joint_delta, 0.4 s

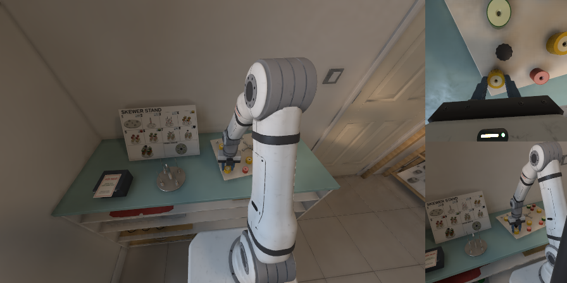R joints -3 21 129 0 30 8, 455 21 37, 0 0 -100, -10 -99 0, 38. Torso joints 455. Base. Camera 6 143 671, 72 -6 -69, -9 -100 0

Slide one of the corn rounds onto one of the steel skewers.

R498470493500537502463 B500500500
